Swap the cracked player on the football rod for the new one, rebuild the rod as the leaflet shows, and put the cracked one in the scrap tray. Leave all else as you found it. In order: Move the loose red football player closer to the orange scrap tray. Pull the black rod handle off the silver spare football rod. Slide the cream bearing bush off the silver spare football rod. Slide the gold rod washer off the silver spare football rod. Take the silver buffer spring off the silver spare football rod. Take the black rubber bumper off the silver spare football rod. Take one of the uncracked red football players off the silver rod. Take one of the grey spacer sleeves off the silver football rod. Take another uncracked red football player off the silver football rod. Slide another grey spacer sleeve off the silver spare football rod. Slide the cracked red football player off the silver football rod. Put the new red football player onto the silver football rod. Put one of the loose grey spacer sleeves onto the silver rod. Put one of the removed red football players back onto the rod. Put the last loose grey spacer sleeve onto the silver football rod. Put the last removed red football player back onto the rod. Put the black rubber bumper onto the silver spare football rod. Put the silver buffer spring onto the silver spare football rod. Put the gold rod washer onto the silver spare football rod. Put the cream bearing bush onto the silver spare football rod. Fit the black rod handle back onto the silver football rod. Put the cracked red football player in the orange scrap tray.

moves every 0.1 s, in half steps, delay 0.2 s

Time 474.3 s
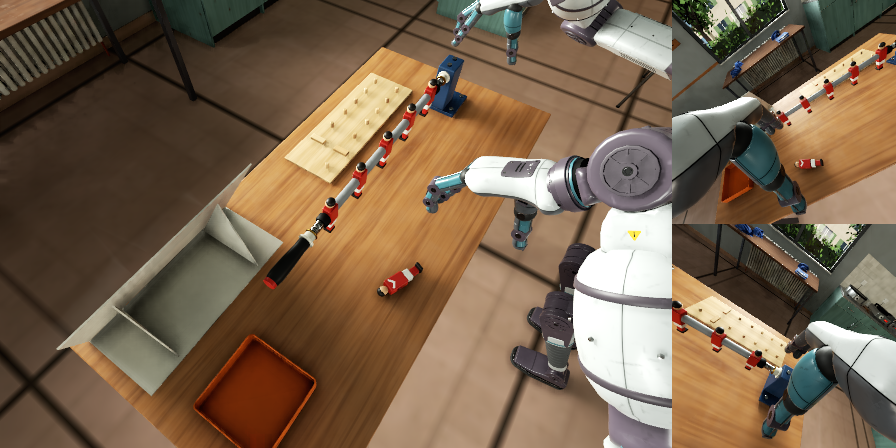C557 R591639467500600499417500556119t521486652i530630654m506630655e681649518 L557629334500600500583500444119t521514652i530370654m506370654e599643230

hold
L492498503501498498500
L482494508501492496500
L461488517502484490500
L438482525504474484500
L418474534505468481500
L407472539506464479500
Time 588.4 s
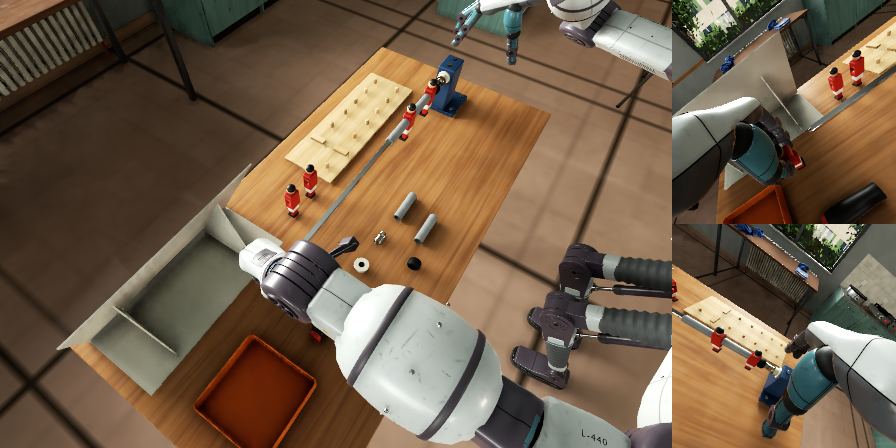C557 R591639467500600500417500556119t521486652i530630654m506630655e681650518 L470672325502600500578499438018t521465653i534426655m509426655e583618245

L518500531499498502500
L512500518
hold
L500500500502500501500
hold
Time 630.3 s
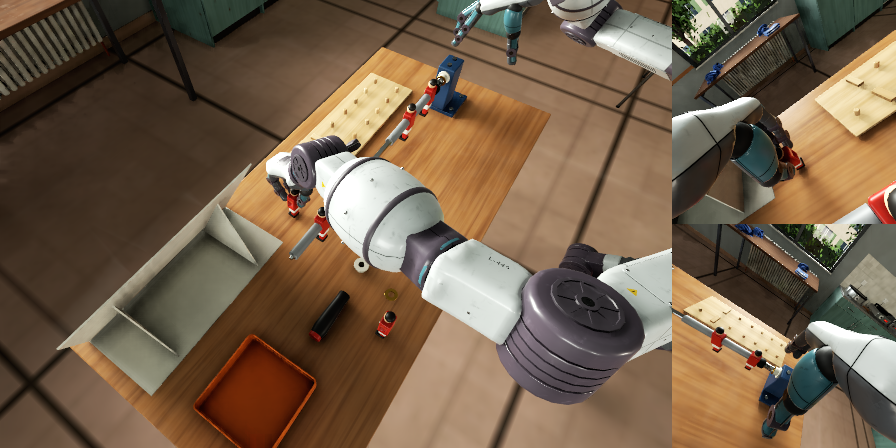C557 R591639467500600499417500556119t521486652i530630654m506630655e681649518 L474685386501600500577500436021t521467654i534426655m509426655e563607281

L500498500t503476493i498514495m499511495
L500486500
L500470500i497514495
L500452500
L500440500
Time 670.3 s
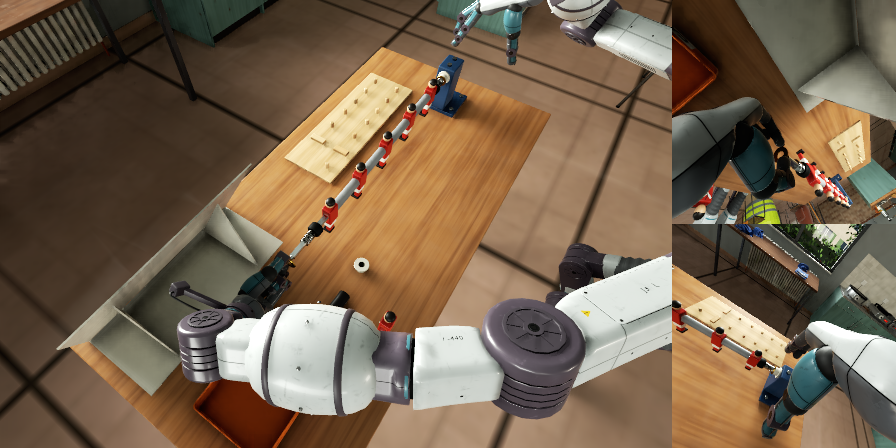C557 R591639467500600499417500556119t521486652i530630654m506630655e681649518 L476676338556504583509400498011t524465633i526423636m509444579e561627280

L507500509
L505500509
L506500511
L508502512
L509502510
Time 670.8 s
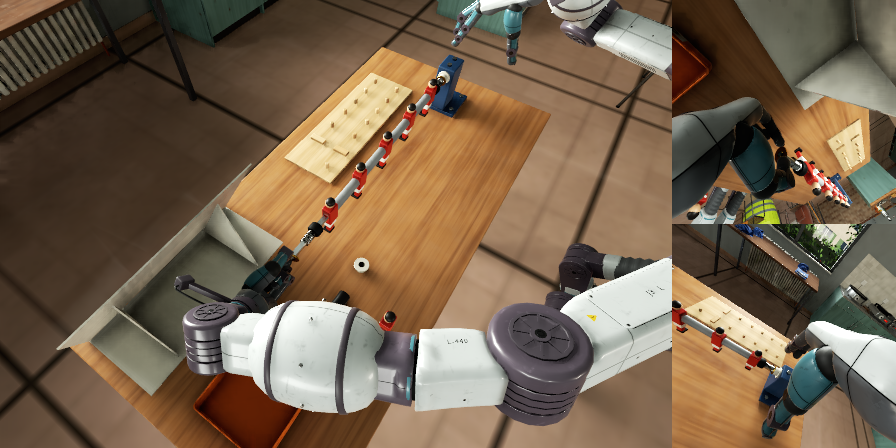C557 R591639467500600499417500556119t521486652i530630654m506630655e681649518 L478676340556504583509400498011t524465633i526423636m509444579e562626278

L500500496
L495500491
hold
hold
hold
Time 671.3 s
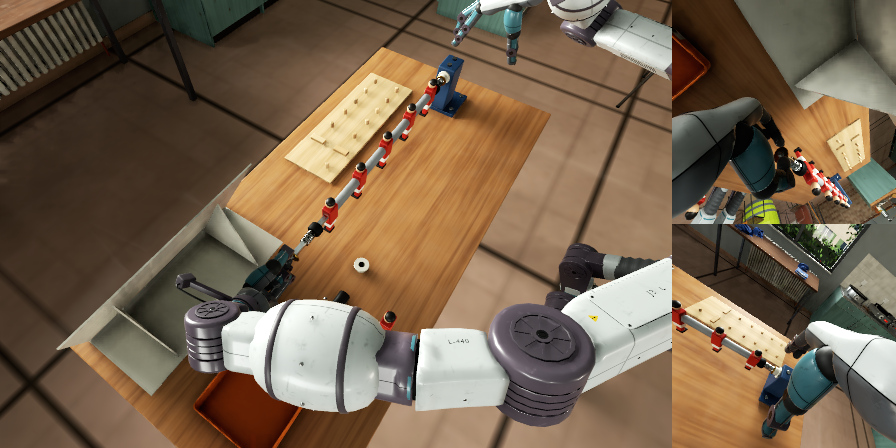C557 R591639467500600499417500556119t521486652i530630654m506630655e681649518 L478676341556504583509400498011t524465634i526423636m509444579e562626277

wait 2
L501500503499500502500
L502500505
L505500509
L507500509
hold
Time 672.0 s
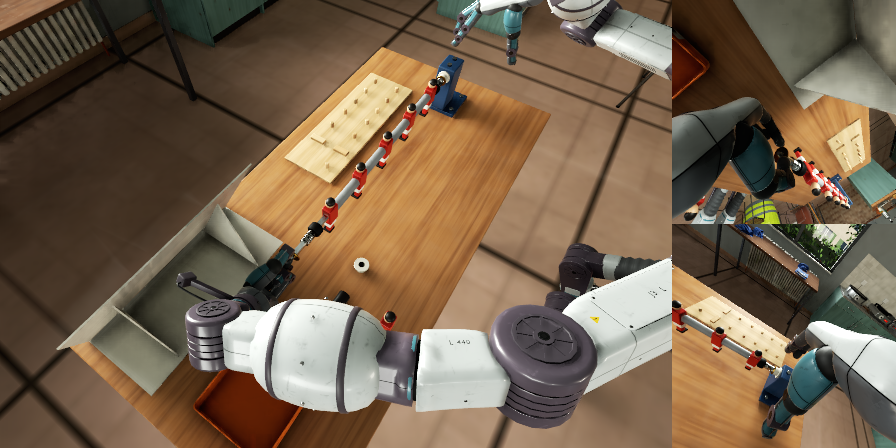C557 R591639467500600499417500556119t521486652i530630654m506630655e681649518 L478676341556504583510401499011t524465633i526423636m509444579e562625277

hold
hold
Lt501497499i501504498
L501500503t501500500i500501500
Lt500501500i500499500
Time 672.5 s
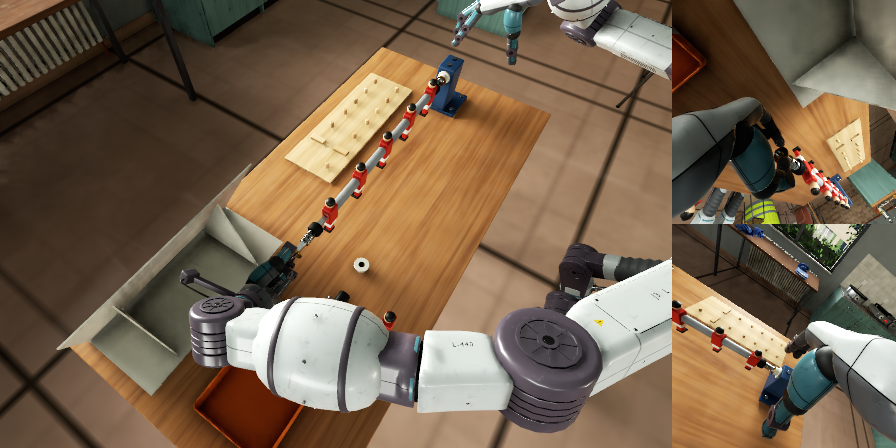C557 R591639467500600499417500556119t521486652i530630654m506630655e681649518 L479676342556504583510401499011t524465633i526423636m509444579e563625276

hold
L494500489t500502500i500498500
L484500474t500502500i500497500m500500501
L475500460499502502500t500505500i499493499m500501507
L473498453497502503500t500507500i499491499m500500507
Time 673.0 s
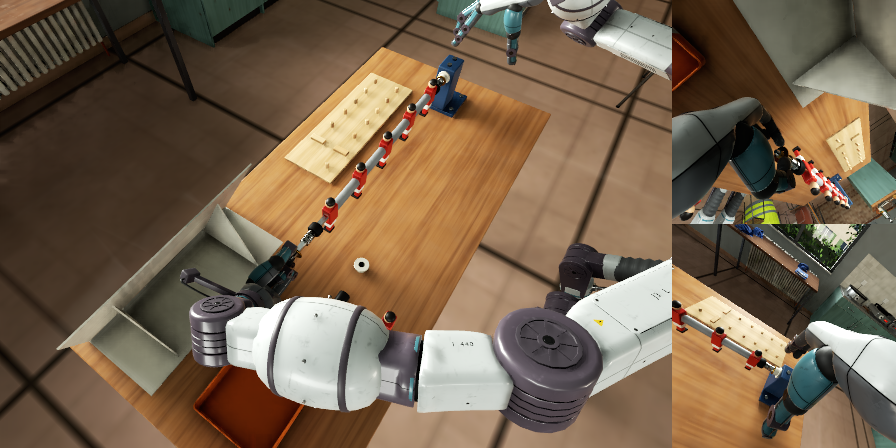C557 R591639467500600499417500556119t521486652i530630654m506630655e681649518 L479676342556504583510401499013t524466634i526422636m509444579e563625276

L492498460494506510500t500508501i499491499m500500507e500504500
L515500474488510519500t500504500m500500507e523484453
L541498484483514528500t500500499m500501506e544468410
L559498493477518536500t500499499m500501504e558462392
L569502499475520542500e567468391
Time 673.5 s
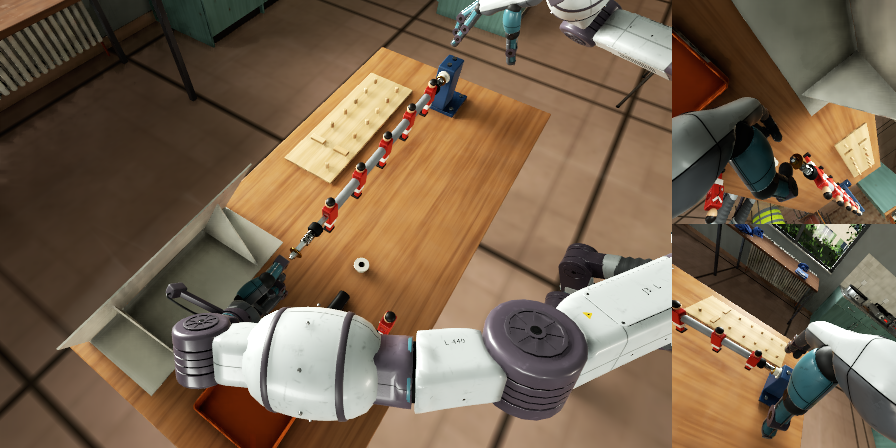C557 R591639467500600499417500556119t521486652i530630654m506630655e681649518 L476676333558512580517401503027t524475634i525410635m509445588e562626277

L570504502474520544500m500500501
L567508505472520543500
L564508508472522543500
L559512513474522544500
L556516516474522544500
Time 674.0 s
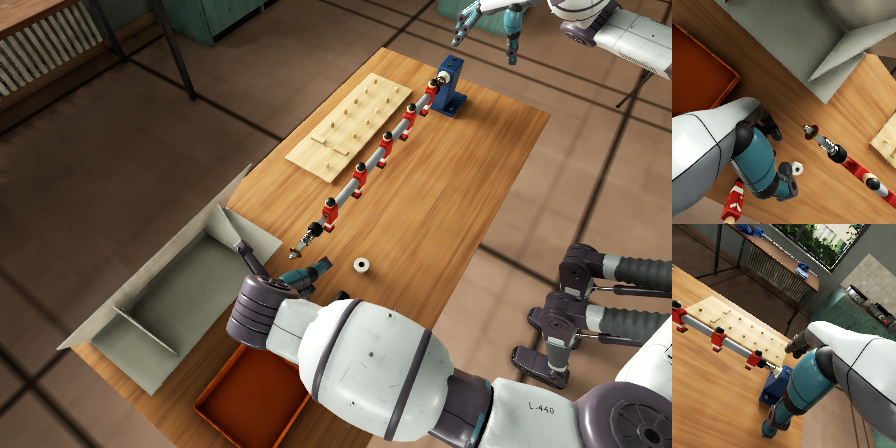C557 R591639467500600499417500556119t521486652i530630654m506630655e681649518 L492679331560549563551416517026t524474633i525410635m509446593e578620251

L553518519472522543500
L549520522472522543500
L544524526472522543500
L538526528474522544500
L535528531474522544500
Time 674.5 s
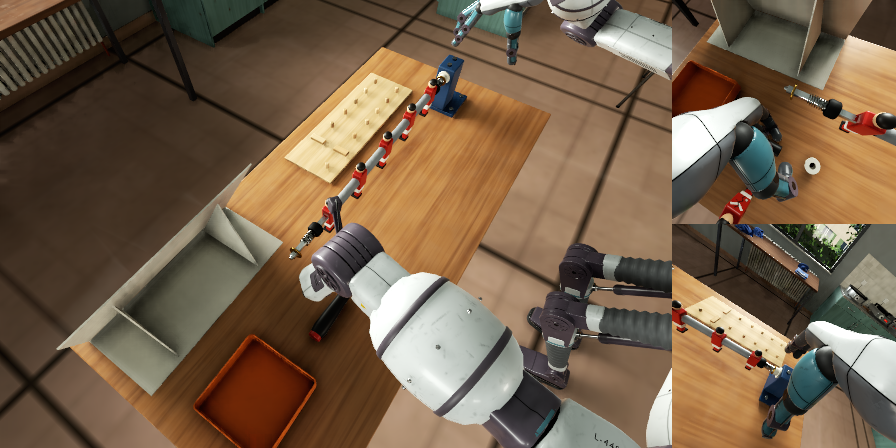C557 R591639467500600499417500556119t521486652i530630654m506630655e681649518 L506684334544582537583447520026t524474633i525410635m509446593e588623239

L532530532474520544500
L530530533474520544500
L525530534476520540500
L520526525481516531500
L513518516487510521500
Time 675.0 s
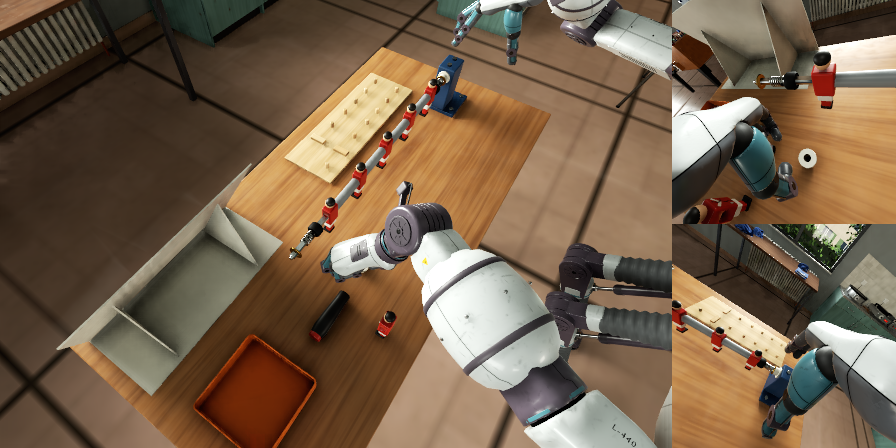C557 R591639467500600499417500556119t521486652i530630654m506630655e681649518 L513691341512599510599487509026t524474633i525410635m509446593e590625237

L506508507
L501502503
L500500500500500500500
hold
L499500502
L499504508
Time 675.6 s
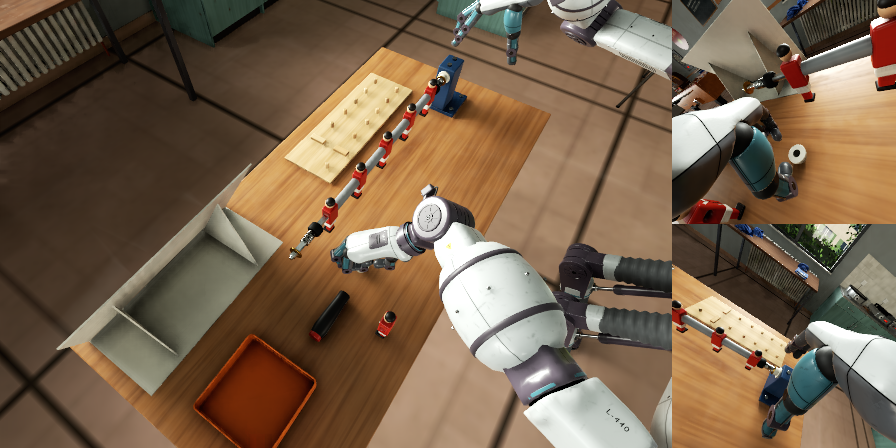C557 R591639467500600499417500556119t521486652i530630654m506630655e681649518 L516695344496600500600504502026t524474633i525410635m509446593e589625238

L499510514
L498522516
L498532516
L497534512
L498526506
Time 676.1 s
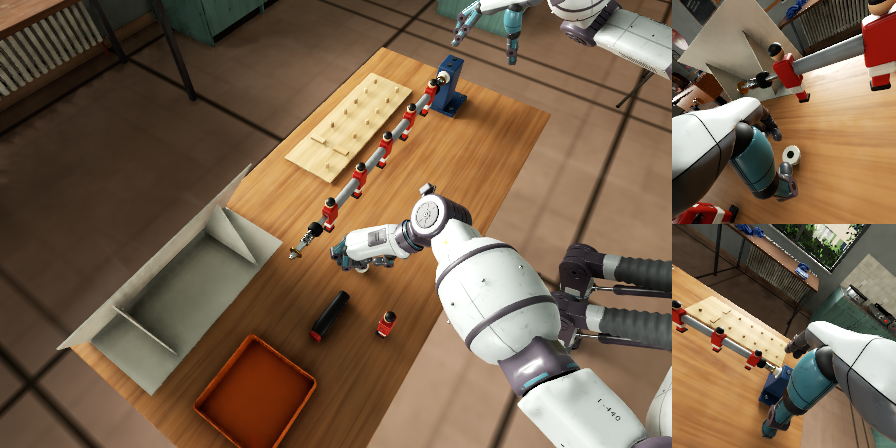C557 R591639467500600500417500556119t521486652i530630654m506630655e681649518 L515698347496600500600504502026t524474633i525410635m509446593e587624241

L500514500
hold
hold
hold
L499500502t500499500i500501500
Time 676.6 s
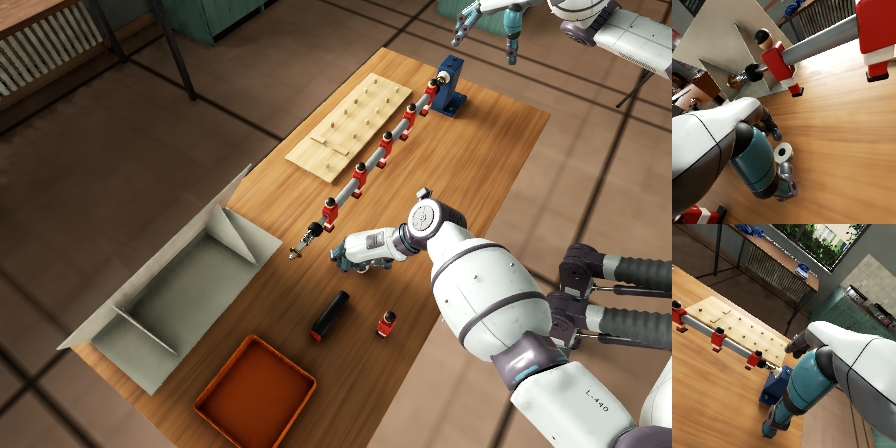C557 R591639467500600500417500556119t521486652i530630654m506630655e681649518 L515703348496600500600504502026t524474633i525410635m509446593e585623243

L500500504t500495500i500505500
hold
Lt500496500i500505500
Li501505500
Lt500498500i501505500
Lt500498500i501505500
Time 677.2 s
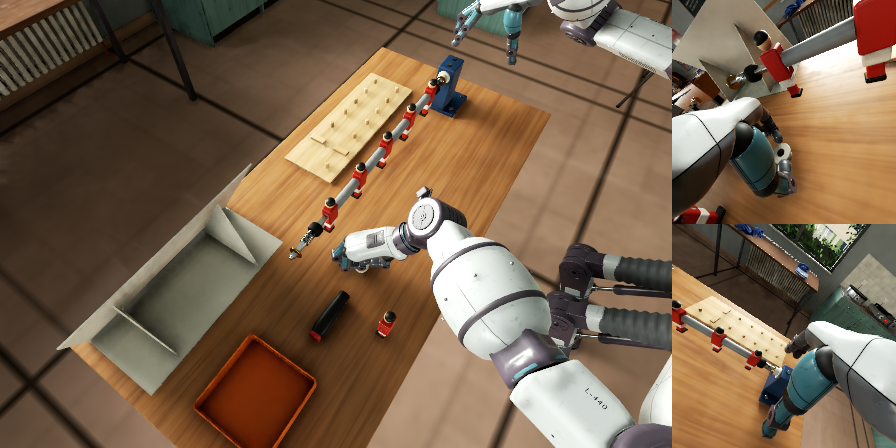C557 R591639467500600499417500556119t521486652i530630654m506630655e681649518 L515703349496600500600504502019t524470633i525415635m509446593e584623243

Lt500501500i500501500
Lt500499499i500502499m500500499
Lt500498499m500500497
Lt500496499i500504499m500501496
Lm500500496
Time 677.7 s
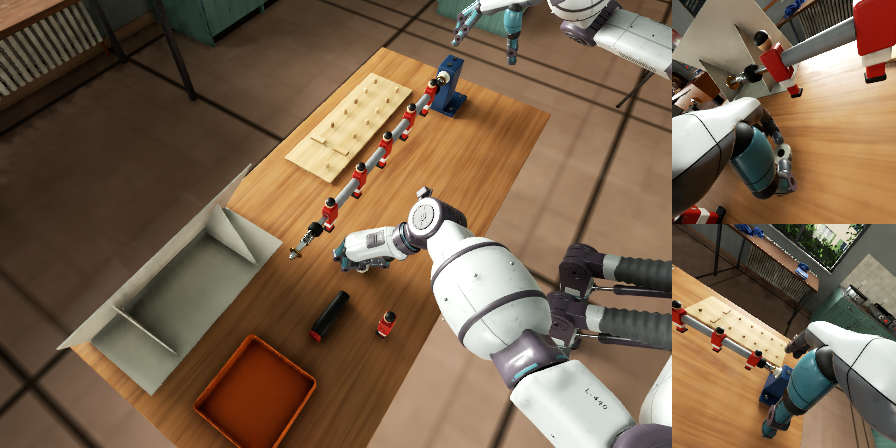C557 R591639467500600499417500556119t521486652i530630654m506630655e681649518 L515702349496600500600504502016t524468633i526419635m509446592e584623243

L500498500m500500496
L500488500i501505498
L500472500t500497499m500500497
L497454497501498496500t500495498i501507497m500500497
L495444491505496493500
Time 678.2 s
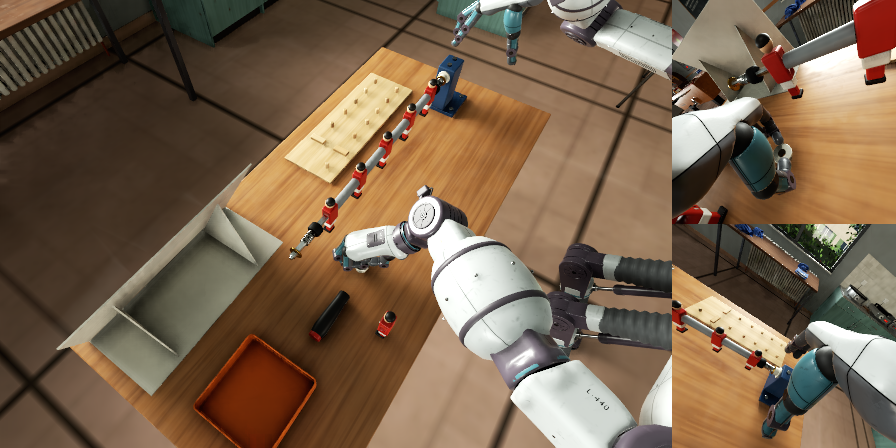C557 R591639467500600499417500556119t521486652i530630654m506630655e681649518 L515701349496600500600504502014t524467633i526419636m509446586e585623243

L488448482511492483500t500494498i501508497m500499497
L480460469515488472500
L471468459522482461500t500493497m500499497
L468470455526478456500
L465472454528478455500
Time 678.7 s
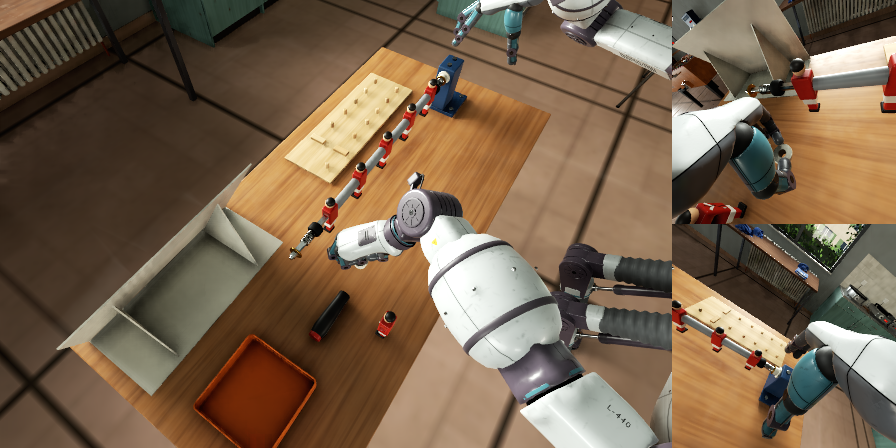C557 R591639467499600499417500556119t521486652i530630654m506630655e681649518 L512688344514598511598485510014t524467634i526420636m509445581e588623239

L461474457528478455500
L456478459527478455500m500500499e487496512
L453480462527478455500
L449486465527478455500
L445486470528478457500
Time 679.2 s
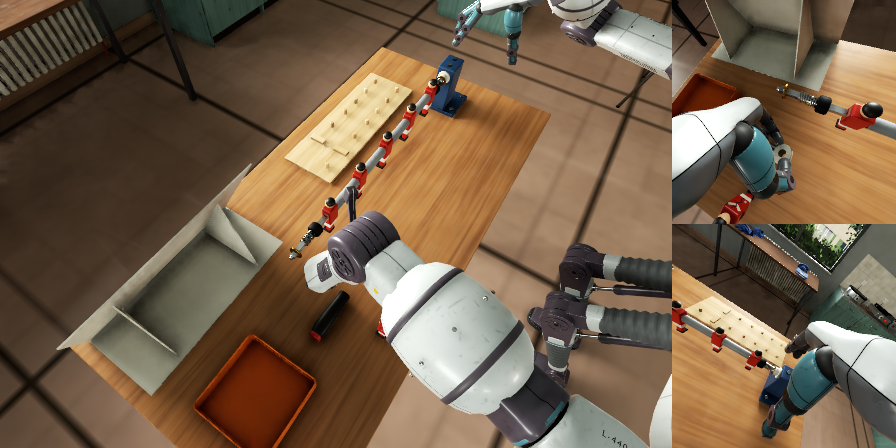C557 R591639467499600500417500556119t521486652i530630654m506630655e681649518 L505682335543583536583448519014t524467634i526419636m509444580e588622239

L441490475528478457500
L436492477526478456500
L430494481526480456500
L429496485526480456500
L433500489524480462500
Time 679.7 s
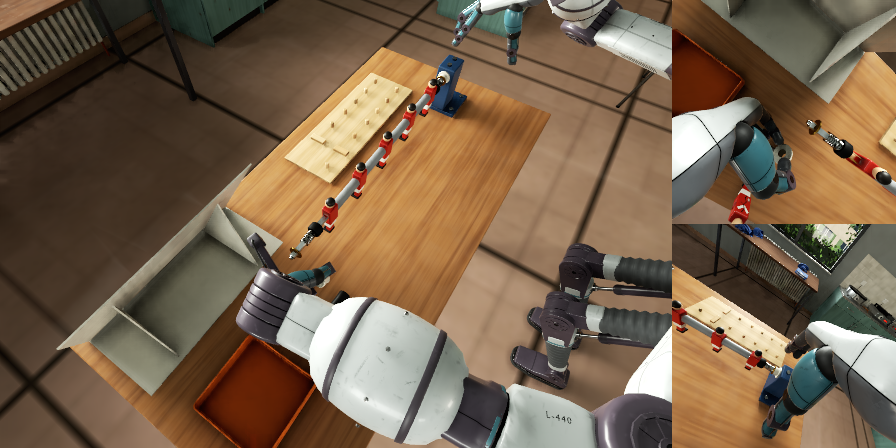C557 R591639467499600500417500556119t521486652i530630654m506630655e681649518 L490678328560549563552416517014t524467634i526419636m509444579e579618250

L437500490522482466500
L446500494518484471500
L458500498514488475500
L467500502513490479500
L482502512511492483500
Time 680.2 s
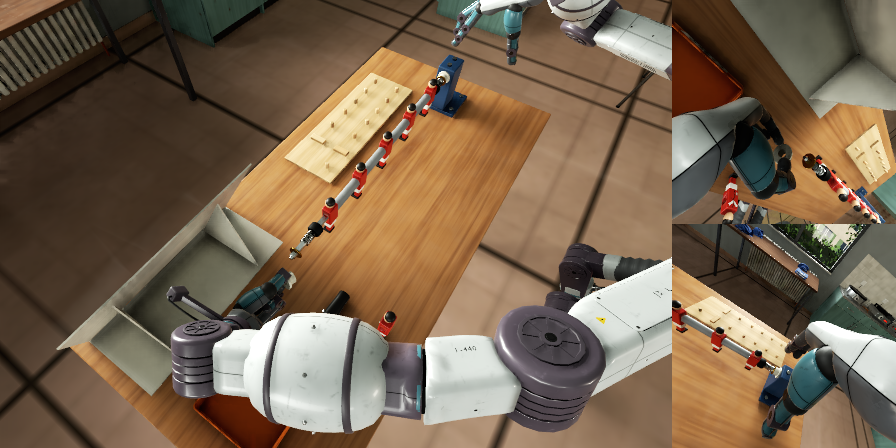C557 R591639467500600500417500556119t521486652i530630654m506630655e681649518 L475676327559517579521402505014t524467634i526419636m509444579e563623276

L500504526507494488500e496526511
L515500532505498493500e511498461
L521496528
L515498521
L506500511
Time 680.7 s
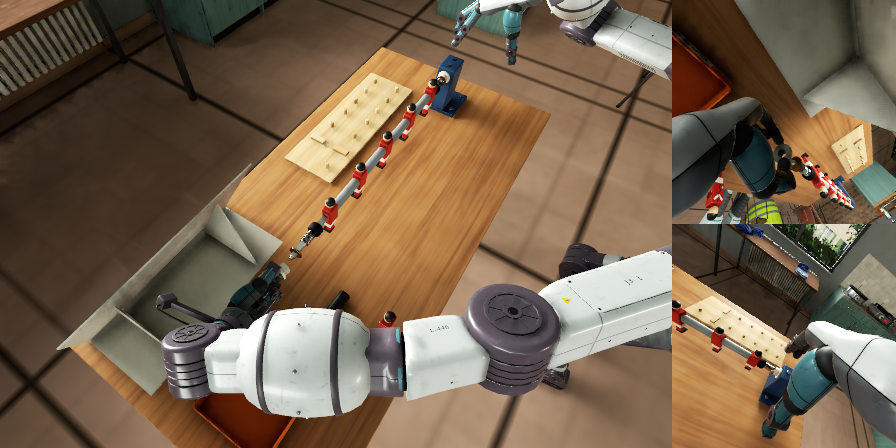C557 R591639467500600499417500556119t521486652i530630654m506630655e681649518 L473676332556504583510401499014t524467634i526419636m509444579e559632287

hold
hold
hold
hold
hold
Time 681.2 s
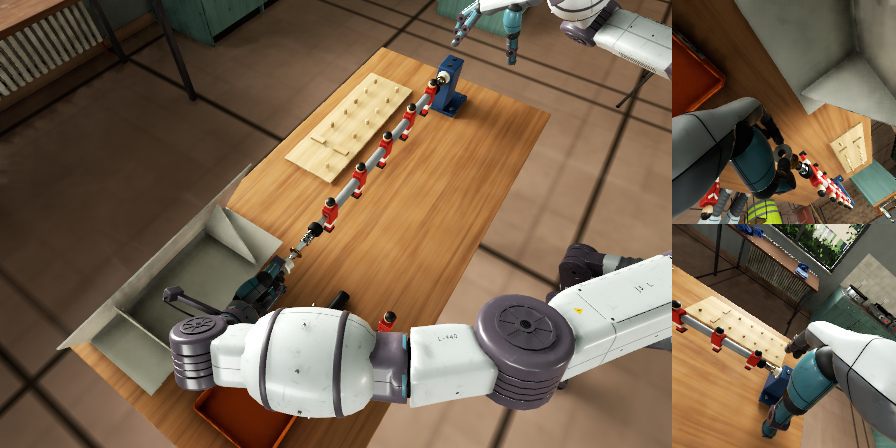C557 R591639467500600499417500556119t521486652i530630654m506630655e681649518 L474676334556505583510401499014t524467634i526419636m509444579e560630282

L501500498
L499500497
hold
L500500500501500498500
hold
hold
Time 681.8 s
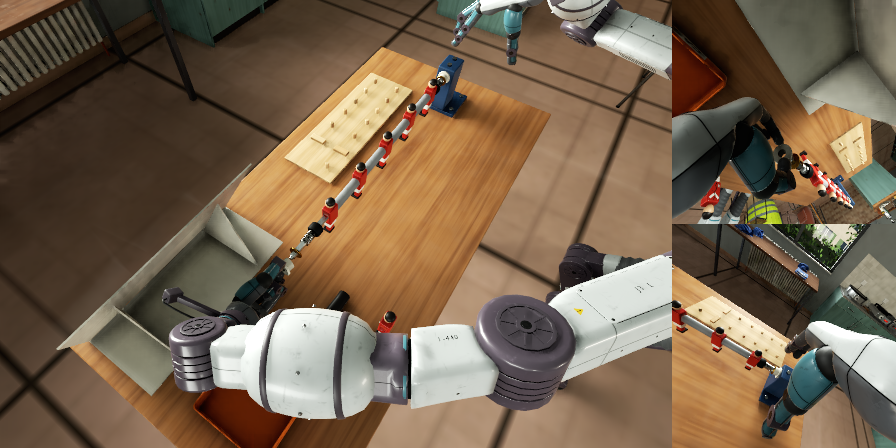C557 R591639467500600499417500556119t521486652i530630654m506630655e681649518 L474676334556505583510401499014t524467634i526419636m509444579e560630282

L503500503
L505500509
L507498509
L507498509500498500500
L507500509
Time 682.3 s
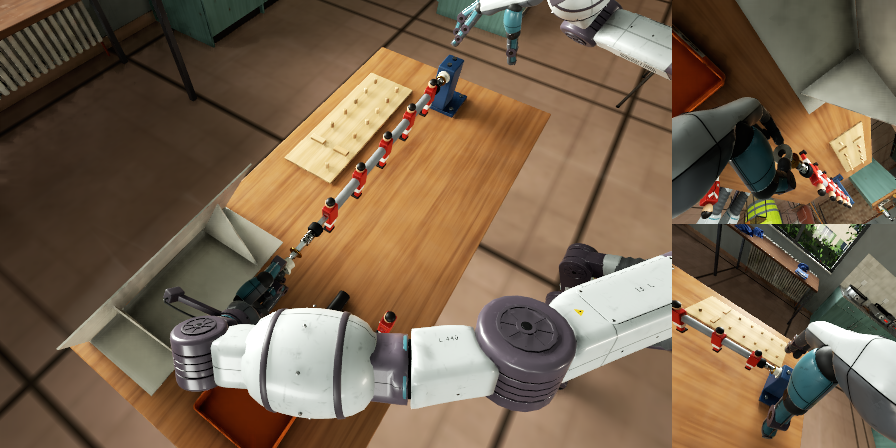C557 R591639467500600499417500556119t521486652i530630654m506630655e681649518 L475676335556504583509400498014t524467634i526419636m509444579e560630282

L506500511
L506500511
L507500509
L507500509
L507500509
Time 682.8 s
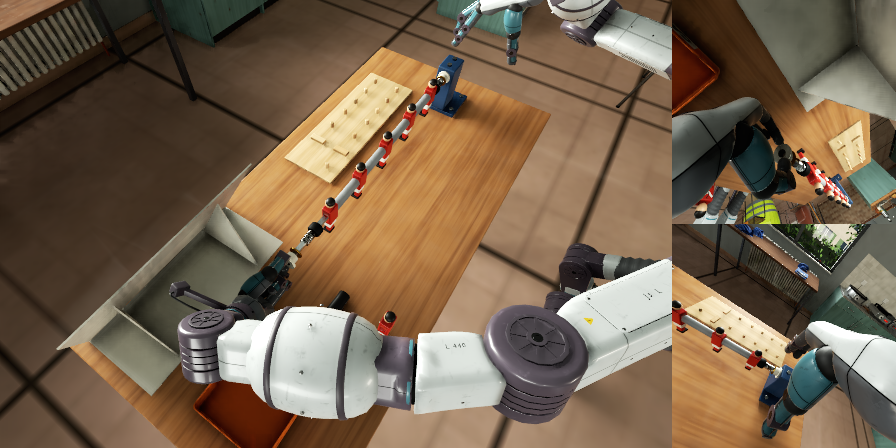C557 R591639467500600499417500556119t521486652i530630654m506630655e681649518 L476675337555504583509400498014t524467634i526419636m509444579e562629278

L507500509
L507500509
L507500509
L506500511
L507500509
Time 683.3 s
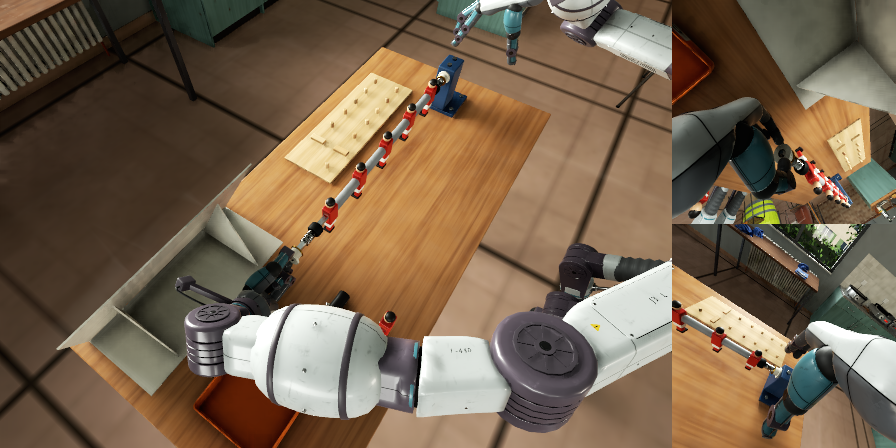C557 R591639467500600499417500556119t521486652i530630654m506630655e681649518 L478675340555504583509400498014t524467634i526419636m509444579e563628275

L507500509
L507500509
L506500511
L506500511
L505500509
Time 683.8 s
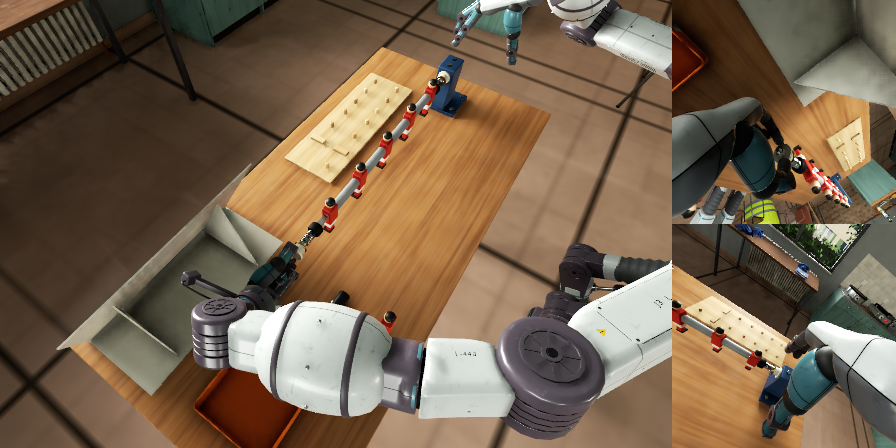C557 R591639467500600499417500556119t521486652i530630654m506630655e681649518 L480675342555504583509400498014t524467634i526419636m509444579e564627273

hold
L502500501
hold
hold
Lt500496498i501505498
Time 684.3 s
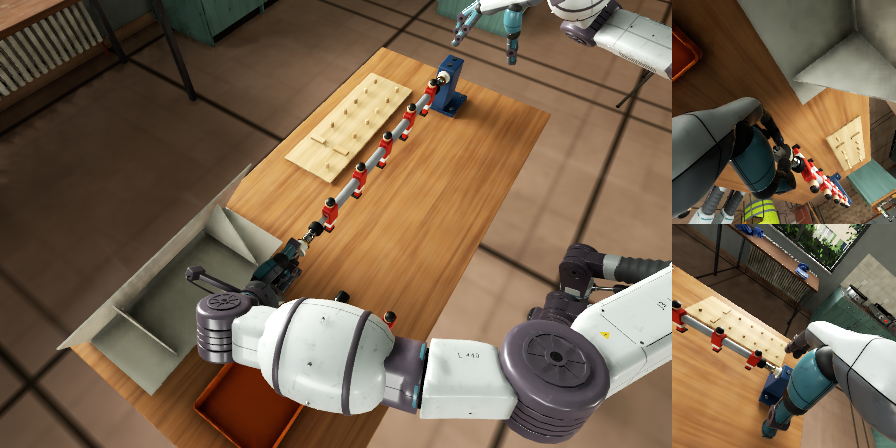C557 R591639467500600499417500556119t521486652i530630654m506630655e681649518 L481675344555504583509400498014t524467634i526419636m509444579e564627272

L501500503t500499500i500501500
Lt500501500i500499500
L500500500
L494500489t500502500i500498500
L484498474t500502500i499497500m500501502
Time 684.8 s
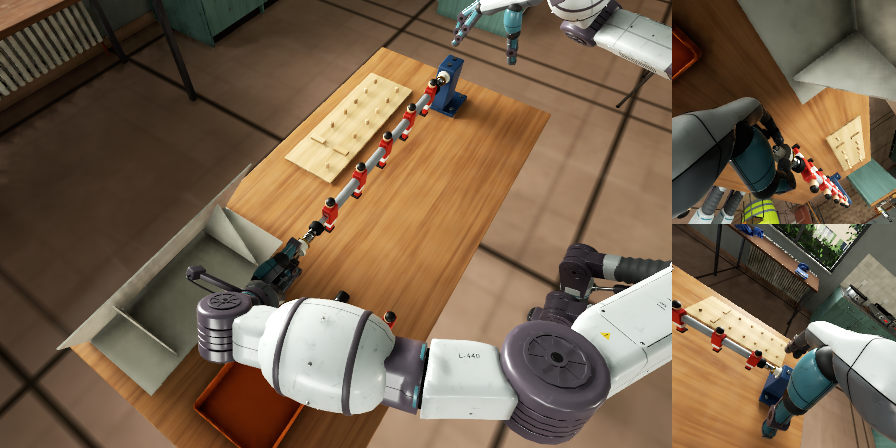C557 R591639467500600499417500556119t521486652i530630654m506630655e681649518 L481675344555504583509400498015t524467634i526419636m509444579e565627272

L469498453t500505500i499494500m500501507
L459498441t500503499m500502509
L463498447i500497499m500501509
L475500464m500500506
L490500483m500499504
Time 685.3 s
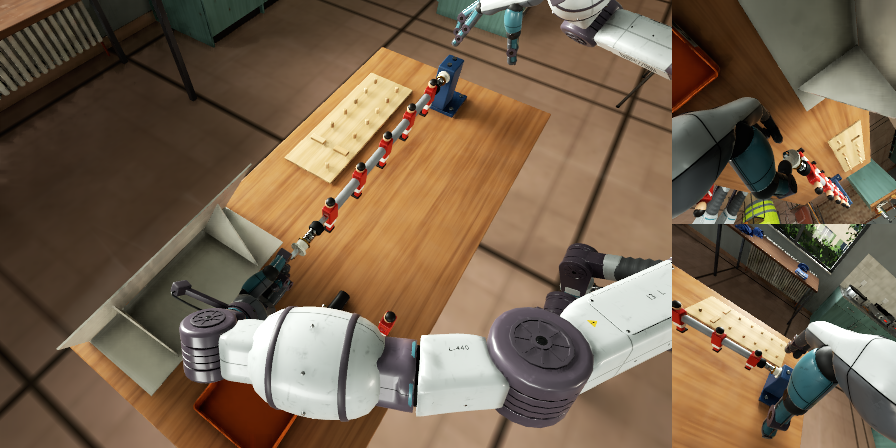C557 R591639467500600500417500556119t521486652i530630654m506630655e681649518 L476675336555504583510400499022t524472633i525413636m509446586e562629279

L498498495
L501498498
hold
hold
hold
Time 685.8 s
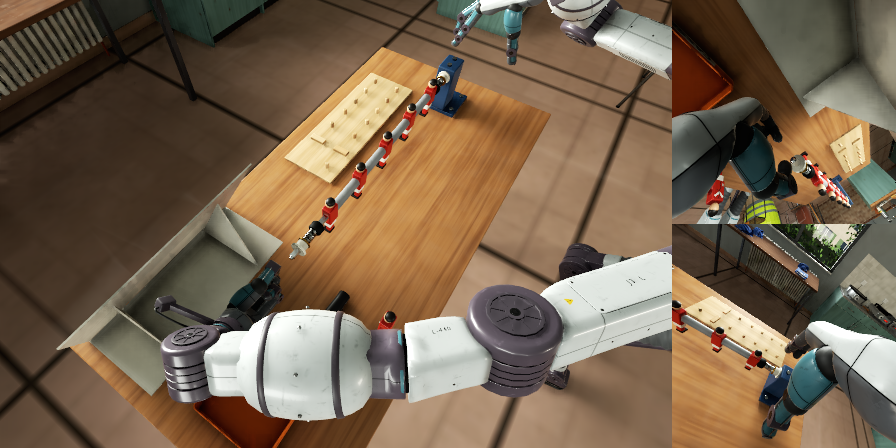C557 R591639467500600500417500556119t521486652i530630654m506630655e681649518 L472675331555504583509400499022t524472633i525412635m509446592e559631287

hold
hold
L499500502
hold
hold
hold
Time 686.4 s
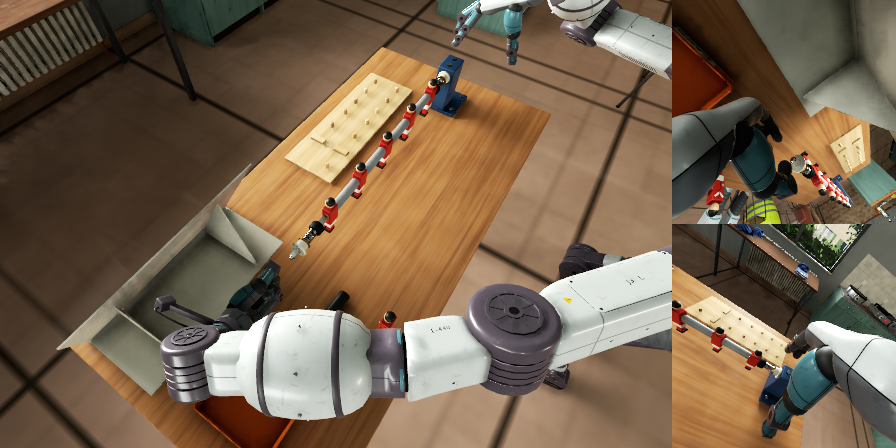C557 R591639467500600499417500556119t521486652i530630654m506630655e681649518 L472675331555504583509400499022t524472633i525412635m509446592e558632287

Li500500501
Lt501502505i500495507m500500505
Lt500513516i501483517m499496525
Lt501527520i504469518m498470551
Lt501535513i505470510m499441552
Lt498528503i507479501m501432532
Lt496514498i505491498m503461511
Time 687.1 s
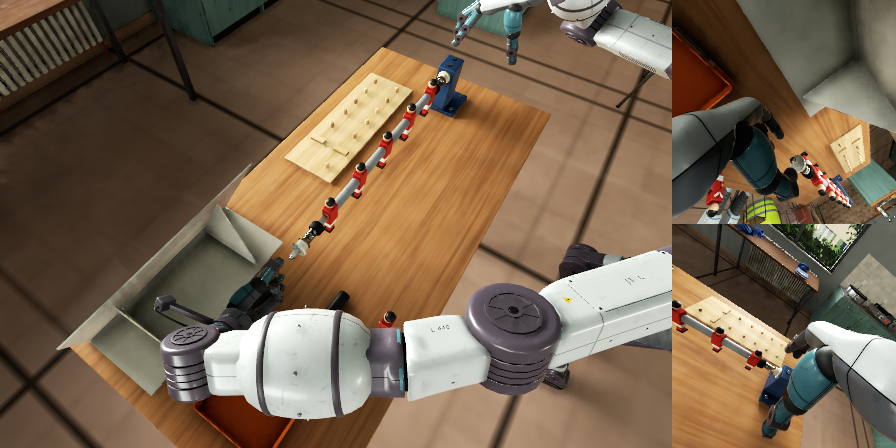C557 R591639467500600499417500556119t521486652i530630654m506630655e681649518 L472675331555504583509400499050t525486649i526392653m507440623e558632287

Lt497505498m502479500
hold
hold
hold
hold
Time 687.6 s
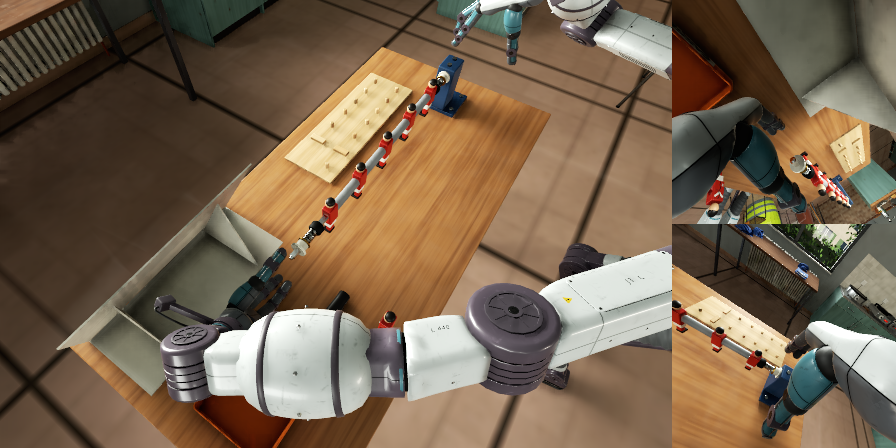C557 R591639467500600499417500556119t521486652i530630654m506630655e681649518 L472675331555504583509400499119t522513652i533375655m509372655e558632287

L503502499499504504500t500491502i501500500m500503500
L503502497498508510500t500488501i501503499m500506500
L507502494496514520500t500486501i500506499m500509500
L509502493493518528500t500488500i500508499m500510500
L511500489491522533500t500489500i500508499m500511500
L513502488490524535500t500494500i500509500m500511500
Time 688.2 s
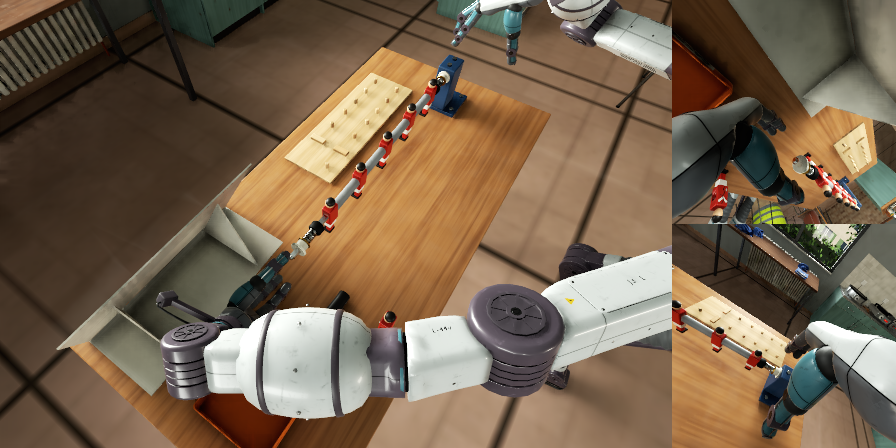C557 R591639467500600499417500556119t521486652i530630654m506630655e681649518 L473676330559509580516401499103t522502653i534380655m509376654e559630286

L513504488490526537500t500494500i500510500m500511500
L513504490490526537500t500496500i500506500m500505500
L513504490490526537500i500505500m500505500
L515504489492526538500t500498500i500501500m500501500
L515502489492526538500t500494500i500503500m500504500
